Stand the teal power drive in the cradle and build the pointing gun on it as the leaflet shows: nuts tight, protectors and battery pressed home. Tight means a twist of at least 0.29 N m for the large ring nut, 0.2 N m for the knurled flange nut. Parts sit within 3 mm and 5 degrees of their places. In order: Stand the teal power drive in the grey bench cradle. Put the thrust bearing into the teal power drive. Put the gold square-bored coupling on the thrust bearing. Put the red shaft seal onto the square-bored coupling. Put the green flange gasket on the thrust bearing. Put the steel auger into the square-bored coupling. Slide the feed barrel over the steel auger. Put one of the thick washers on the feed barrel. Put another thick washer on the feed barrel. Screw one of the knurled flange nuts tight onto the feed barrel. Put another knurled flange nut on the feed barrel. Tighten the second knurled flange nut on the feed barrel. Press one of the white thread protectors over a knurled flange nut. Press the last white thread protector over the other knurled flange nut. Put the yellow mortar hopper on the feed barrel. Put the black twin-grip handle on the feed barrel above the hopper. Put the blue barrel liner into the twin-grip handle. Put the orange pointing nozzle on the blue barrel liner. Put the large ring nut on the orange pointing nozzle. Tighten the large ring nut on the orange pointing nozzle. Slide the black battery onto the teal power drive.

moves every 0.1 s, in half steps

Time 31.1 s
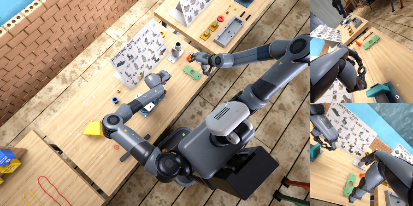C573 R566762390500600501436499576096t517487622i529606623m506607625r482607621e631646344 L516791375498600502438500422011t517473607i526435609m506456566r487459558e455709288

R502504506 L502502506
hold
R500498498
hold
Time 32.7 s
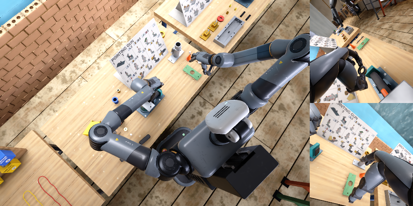C573 R567762391500600500436499577096t517487622i529606623m506607625r482607621e632646344 L500783359498600503421501439012t518474608i526436609m506455565r487458558e446697274

L436464430498528500500
L440468434498526500500
L446474442498524500500
L458492456496518500500e492498460
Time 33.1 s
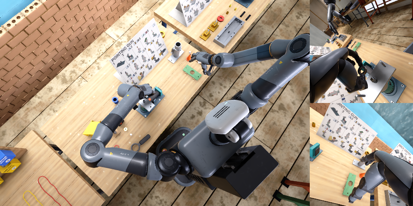C573 R567762391500600500436499577096t517487622i529606623m506607625r482607621e632646344 L488776345499600504411501454012t518474608i526436609m506455565r487458558e441695257

Re500500500 L472510470496512500500e496502480
R502502502 L484522484498508500500e500506498
L494524494e500512504
R500498500 L498512498
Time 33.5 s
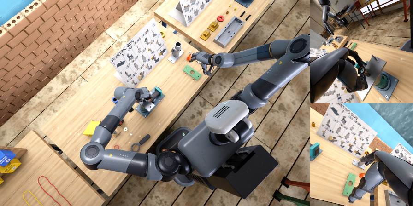C573 R567762391500600500436499577096t517487622i529606623m506607625r482607621e632646343 L485780342499600503409500458012t518474608i526436609m506455565r487458558e441696255

Lt500497499
L500502498
hold
hold
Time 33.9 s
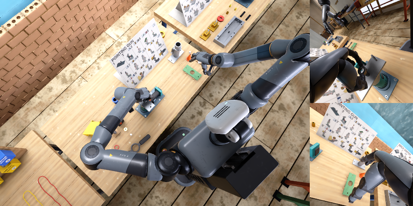C573 R567762391500600500436499577096t517487622i529606623m506607625r482607621e632646344 L485781342499600503409500458012t518474608i526436609m506455565r487458558e441697255

L498504502
L496508504498500502500
L498510502
L500508502
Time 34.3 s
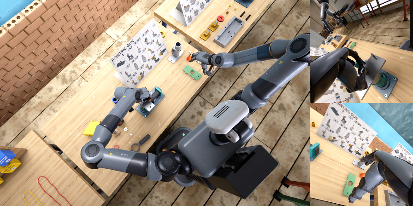C573 R567762391500600500436499577096t517487622i529606623m506607625r482607621e632646344 L484783342498600502409499458012t518474608i526436609m506455565r487458558e441697256

L500510500
L500510500
L500510500
L500510500
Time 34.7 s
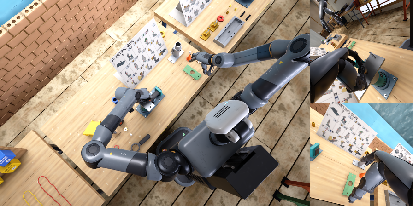C573 R567762391500600501436499577096t517487622i529606623m506607625r482607621e632646344 L484785342498600502409499458012t518474608i526436609m506455565r487458558e441699257

L500510500
L500510500
L500510500
L500512500
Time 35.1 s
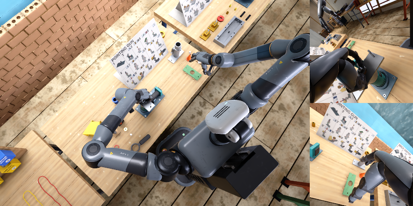C573 R567762391500600501436499577096t517487622i529606623m506607625r482607621e632646344 L484787342498600502409499458012t518474608i526436609m506455565r487458558e441700257

L500512500
L500510500
L500508500
L500500500
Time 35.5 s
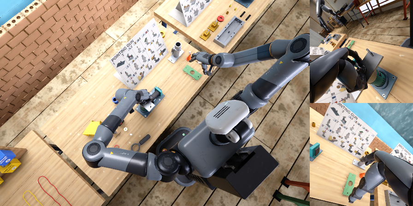C573 R567762391500600501436499577096t517487622i529606623m506607625r482607621e632646344 L484788342498600502409499458012t518474608i526436609m506455565r487458558e441701257

hold
L500500502
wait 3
Lt500498499i500503499
Lt500499500i500501500
Lt500501500i500499500
Lt500502500i500499500
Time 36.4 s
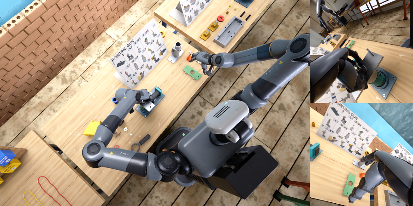C573 R567762391500600501436499577096t517487622i529606623m506607625r482607621e632646344 L484788342498600502409499458013t518474608i526435609m506455565r487458558e441701257

Lt500502500i500498500
Lt500503500i500497500
Lt500506501i501493500m500500502r500501501
Lt500505500i501493500m500501505r500501504
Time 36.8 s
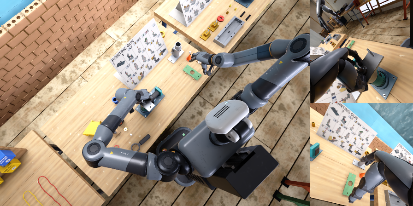C573 R567762391500600500436499577096t517487622i529606623m506607625r482607621e632646344 L484788343498600502409499458018t518478608i526432609m506455565r487458558e441701257

Lt500503499i501494500m500500506r500502506
Li500497500m500500506r500501505
L500498500t500498499m500500505r500501504
L500490500
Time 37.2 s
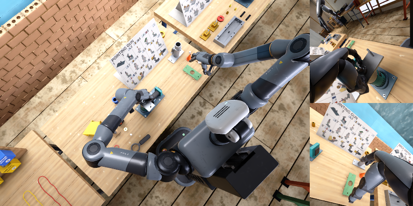C573 R567762391500600500436499577096t517487622i529606623m506607625r482607621e632646344 L484788342498600502409499458023t518481607i526426609m506456573r487460565e441701257

L500480500i500501500m500500502r500500502
L502468500i500502500m500500501
L502462500
L500468500
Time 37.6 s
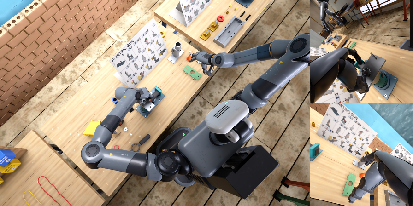C573 R567762391500600500436499577096t517487622i529606623m506607625r482607621e632646344 L484782343498600502409499458021t518479607i526428609m506456575r487460567e441698256

L500478500
hold
hold
hold
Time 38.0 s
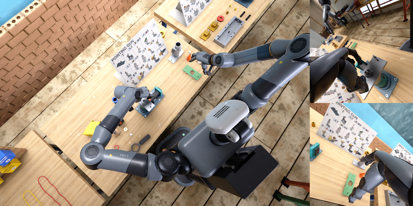C573 R567762391500600500436499577096t517487622i529606623m506607625r482607621e632646344 L484779343498600502409499458021t518479607i526428609m506456575r487460567e441697255

Lt500500501i500499502m500500501
Lt499505508i500492510m500499512
Lt499517515i501479515m500485534
Lt499528513i502473511m500463545
Lt500526506i502479504m500443535
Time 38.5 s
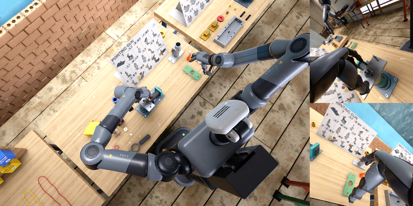C573 R567762391500600501436499577096t517487622i529606623m506607625r482607621e632646344 L484779343498600502409499458054t516496622i528407624m506442610r487460567e441697255

Lm500458516
Li500496500m500474502
Lt500504500i500497500m500488499
hold
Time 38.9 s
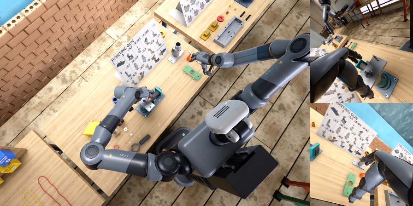C573 R567762391500600500436499577096t517487622i529606623m506607625r482607621e632646344 L484779343498600502409499458096t517512622i529395624m506396625r487460567e441697255

hold
L492502504500494500500t501499501i500501501m500501500
L482504510500488500500t500494502i499506501m500507500
L470508516500480500500t500488502i499512501m500512500
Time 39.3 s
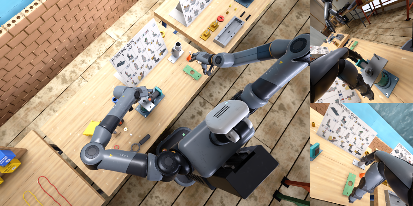C573 R567762391500600501436499577096t517487622i529606623m506607625r482607621e632646344 L483780344498600502411499454096t517512622i529398625m506396625r487460567e441697255

L460512524500472500500t500486501i499512500m500512500e500498498
L454514528500466500500t500489500i499510500m500512500e500498502
L452516530500464500500t500491500i499510500m500512500e500500504
Re500502496 L452516530502464500500t500489500i499511500m500512500e502500506
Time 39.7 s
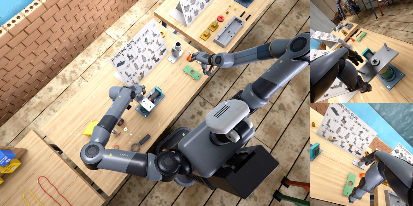C573 R567762391500600500436499577096t517487622i529606623m506607625r482607621e632645345 L473783349498600501425499434067t517496624i527413625m506412625r487460567e441697255

L450516530502464500500t500487500i499510500m500512500e502496508
L450514530500464500500t500490500i499510500m500511500
L448514530500464500500t500491500i500500499m500505500
L450516530502464500500t500498500m500504500
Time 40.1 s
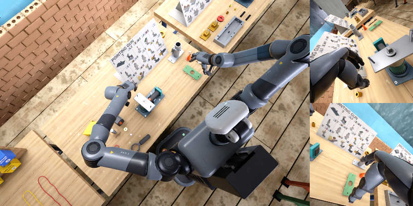C573 R567762391500600501436499577096t517487622i529606623m506607625r482607621e632646343 L462786356499600500446499416042t517483624i526424625m506425625r487460567e441697258

L450518528502464500500t500497500
L450516530500464500500t500500499i500503500
L450516530500464500500t500495499i499507500m500503499r500500498e506498526
L452516530502464500500t500498500i500504501m500501500r500500501
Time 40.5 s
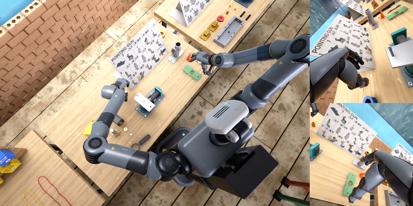C573 R567762391500600501436499577096t517487622i529606623m506607625r482607621e632646343 L451790362500600500471499404039t517480623i526423624m506427625r487460566e442698262

L450514530502464500500i500504500r500500501
L450516530500466500500t500498500i500501500m500501500r500500501
L452518528500466500500t500501500i500502500m500499500
L462528522502466500500t500501500
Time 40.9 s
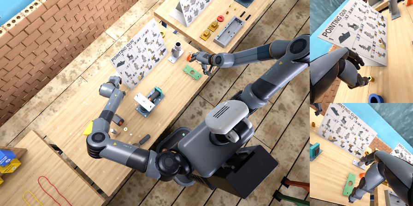C573 R567762391500600501436499577096t517487622i529606623m506607625r482607621e632646343 L440793369501600499497500400034t517478623i526426625m506428625r487460567e443701267

L474540514502470502500i500501500
L488552506500476502500i500501500
L496556502500482500500
L500548500502490500500
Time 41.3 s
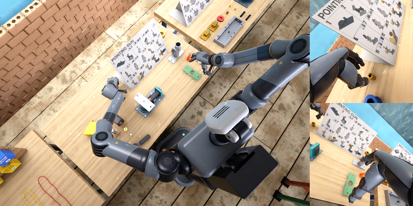C573 R567762391500600501436499577096t517487622i529606623m506607625r482607621e632646343 L437804371501600499516499401036t517479624i526427625m506427625r487460567e445712269

L500532500
L502516500
hold
hold
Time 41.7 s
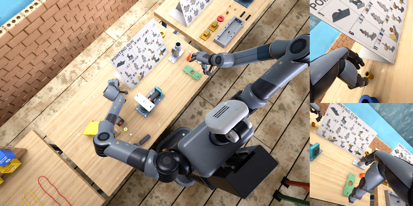C573 R567762391500600501436499577096t517487622i529606623m506607625r482607621e632646343 L437808371500600500517500402036t517479624i526427625m506427625r487460567e446716269

hold
L500512500
L500526500
L500534500
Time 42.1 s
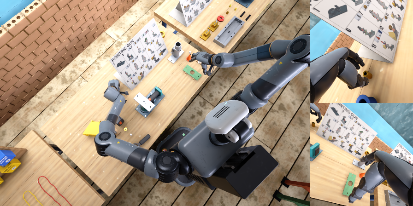C573 R567762391500600500436499577096t517487622i529606623m506607625r482607621e632646343 L437812371501600500517500402036t517479624i526427625m506427625r487460567e446718269

L498536500
L500532500
L502524500
hold
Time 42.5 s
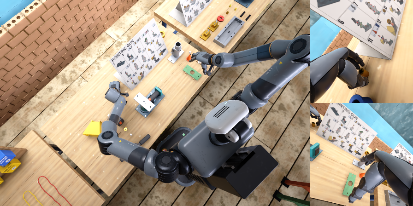C573 R567762391500600500436499577096t517487622i529606623m506607625r482607621e632646343 L437818371501600500517500402036t517479624i526427625m506427625r487460567e448723271

L500504500
hold
Lt500497500i500503500m500503500
Lt500495500i500505500m500505500
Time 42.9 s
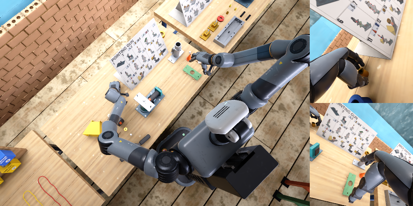C573 R567762391500600501436499577096t517487622i529606623m506607625r482607621e632646343 L437818371500600500517500402033t517478624i526429625m506428625r487460567e448723271

Li500505500m500505500
Lt500496500i500505500m500505500
Lt500496500i500505500m500505500
Lt500496500i499505500m500505500
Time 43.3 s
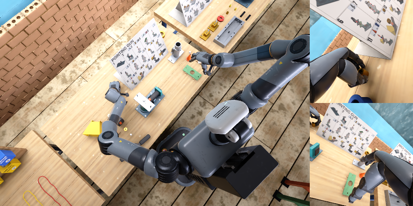C573 R567762391500600500436499577096t517487622i529606623m506607625r482607621e632646343 L437818371500600500518500402021t517473624i525435625m506435625r487460567e448723271

Lt500496500i499505500m500505500
Lt500496500i499506500m500505500
Lt500501500i500504500m500503500
Lt500495499i500503499m500502499r500500499
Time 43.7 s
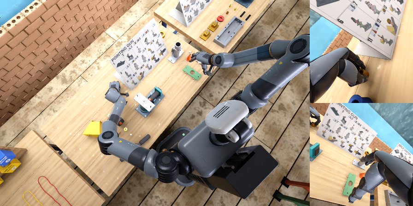C573 R567762391500600500436499577096t517487622i529606623m506607625r482607621e632646343 L437818371500600501517500402016t517472624i525439625m506439625r487460567e448723271

Lt501488497i500504498m500504498r500500497
Lt501485496i500505498m500505498
Lt501489497i500504498m500504498r500500497
Lt501489497i500506498m500506498r500500497
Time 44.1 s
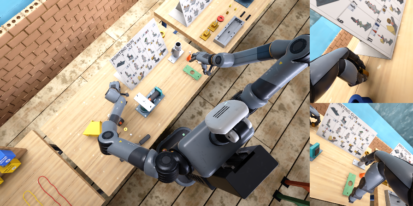C573 R567762391500600500436499577096t517487622i529606623m506607625r482607621e632646343 L437818371500600500518500402014t517469623i525439624m506439625r487460563e448723271

Lr500500497
Lr500500497
hold
L500496500r500499497
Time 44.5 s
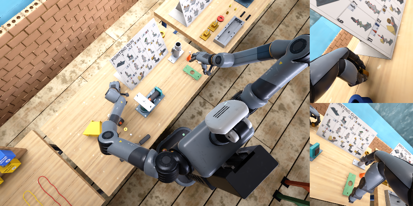C573 R567762391500600500436499577096t517487622i529606623m506607625r482607621e632646343 L437818371500600500518500402014t517470623i525439624m506439625r487460560e448723271

L500484500e496482502
L500468500
L500442500500498500500r500499498
L502420498500494500500t502488496m500506497
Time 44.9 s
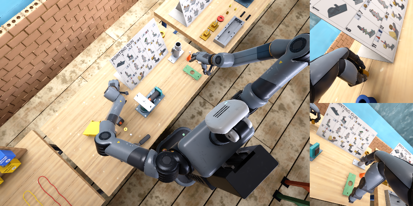C573 R567762391500600500436500577096t517487622i529606623m506607625r482607621e632646344 L436809371500600501519501402014t517470623i525439624m506439625r487458557e446718269

L502402498500490500500t502486496i499507498m500507497r500499499
L506400494498486500500t502485496i499508498m500508497
L520408482498482500500t502484496r500499500e484448464
L536424466500480500500e484462456
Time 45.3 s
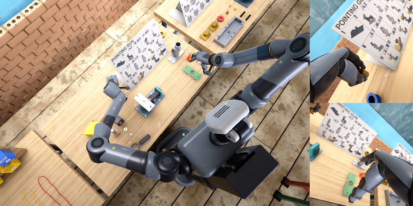C573 R567762391500600500436499577096t517487622i529606623m506607625r482607621e632646344 L440788368500600500530500405013t517469624i525439625m506439625r486457557e442707262

Re500500498 L554444448500478500500m500508496e486476446
L566464434498476500500e490488448
Re500498506 L570472430500476500500e494492452
L574482428498476500500e496494460
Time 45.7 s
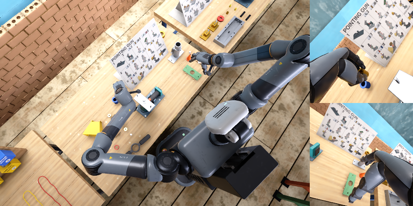C573 R567762391500600500436499577096t517487622i529606623m506607625r482607621e632646343 L454780354499600501547501412013t517469624i525439625m506439625r486457557e440704250

Re500496508 L574480432498476500500
L574482432498476500500
L578472444500476500500
L582466458498474500500
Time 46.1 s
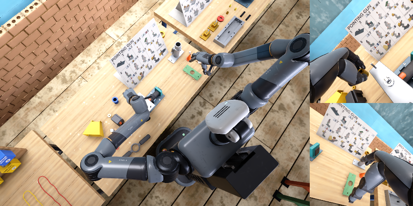C573 R567762391500600500436499577096t517487622i529606623m506607625r482607621e632646344 L470775341499600501562501422013t517469624i525439625m506439625r486457557e440703245

L574462480498476500500
L564466500498480500500
L550484508498484498500
L536502506498488498500
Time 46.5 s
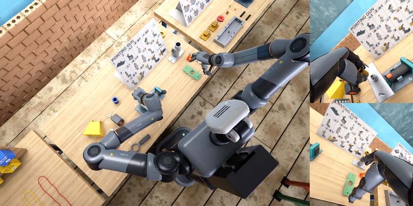C573 R567762391500600500436499577096t517487622i529606623m506607625r482607621e632646344 L483769341499600500573500431013t517469624i525439625m506439625r486457557e441705255

L520516502
L508522500
L502516498
hold
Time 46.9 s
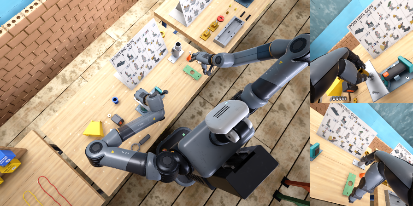C573 R567762391500600501436499577096t517487622i529606623m506607625r482607621e632646344 L484773341499600499574500433013t517469624i525439625m506439625r486457557e442708258

L500500500
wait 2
L500502500
L500504500502500498500
L500506500
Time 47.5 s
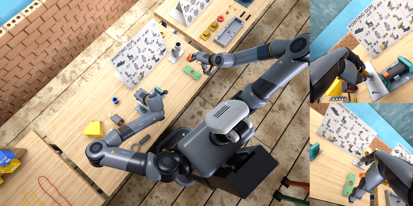C573 R567762391500600500436499577096t517487622i529606623m506607625r482607621e632646344 L484773341500600500574500433013t517469624i525439625m506439625r486457557e442709258

L500506500502502498500
L500508500
L500510500502500500500
L500510500e500500502
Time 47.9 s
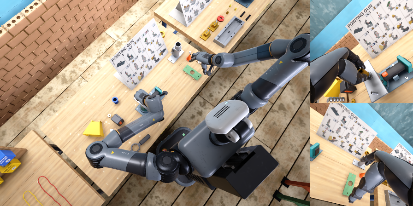C573 R567762391500600500436499577096t517487622i529606623m506607625r482607621e632646344 L484775341501600501573500432013t517469624i525439625m506439625r486457557e442710257

L500510500
L500510500
L500510500
L500510500
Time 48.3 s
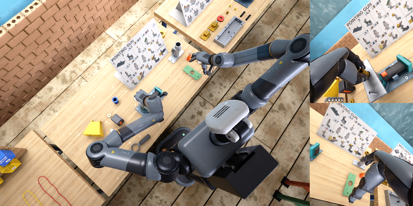C573 R567762391500600500436499577096t517487622i529606623m506607625r482607621e632646344 L485778341501600501573500432013t517469624i525439625m506439625r486457557e442710257

L500510500
L500500500
hold
hold
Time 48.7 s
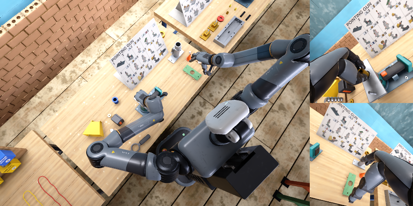C573 R567762391500600501436499577096t517487622i529606623m506607625r482607621e632646344 L485778341501600501573500432013t517469624i525440625m506439624r486457557e442711257

hold
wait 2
Lt501485495m500507497
Lt500493498i500504499m500503499
Lt500501500i500499500m500499500
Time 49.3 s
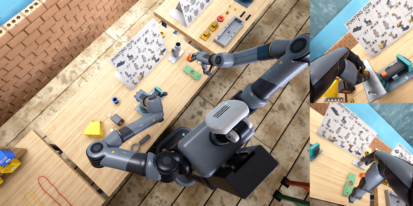C573 R567762391500600501436499577096t517487622i529606623m506607625r482607621e632646344 L485778341501600501573500432014t517470624i525439625m506439625r486457557e442711257

hold
L500500498t500501500i500498500m500498500
Lt500502500i500498500m500498500
Lt500503500i500497500m500497500
Lt500507500i501491500m500492500r500502504
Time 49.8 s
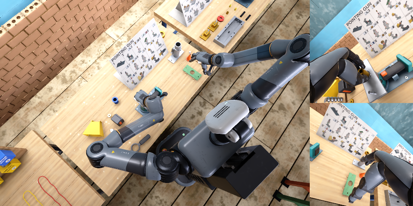C573 R567762391500600500436499577096t517487622i529606623m506607625r482607621e632646344 L485778341501600501573500432020t517473624i525436625m506436625r486457557e442711257

Lt500505500i501492500m500493500r500501505
Li500495500r500501505
Lr500501505
Lr500501505
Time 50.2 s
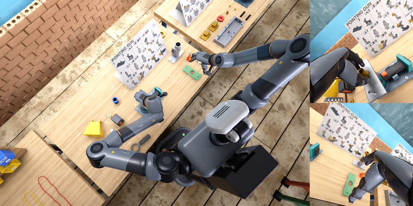C573 R567762391500600500436499577096t517487622i529606623m506607625r482607621e632646344 L485778341501600501573500432032t517477624i526429625m506429625r487459563e442711257

Lr500501504
L500490500
L500474500
L500468500
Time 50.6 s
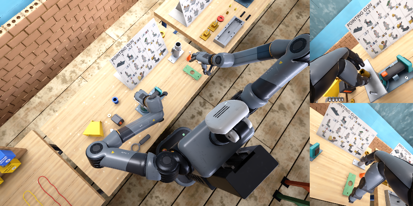C573 R567762391500600500436499577096t517487622i529606623m506607625r482607621e632646344 L484776341501600501573500432032t517478624i526429625m506429625r487460566e442710257

L500468500
L500478500
hold
L500498500
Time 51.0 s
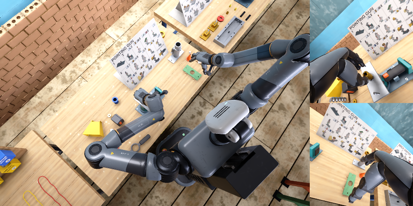C573 R567762391500600500436499577096t517487622i529606623m506607625r482607621e632646344 L484771341501600501573500432032t517478624i526429625m506429625r487460566e441708256

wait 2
Lt500501500i500498500m500501499
Lt500509501i501489502m500511492
Lt500522501i502477501m500522478
Lt500529499i503471499m500522464
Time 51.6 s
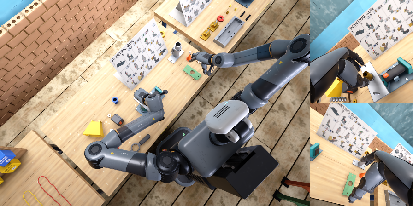C573 R567762391500600500436499577096t517487622i529606623m506607625r482607621e632646344 L484771341501600501573500432041t517487625i527417627m506442615r487460566e441707256

Lt500526497i502478497m500515462
Lm500506475
Lm500502491
Lm500500496
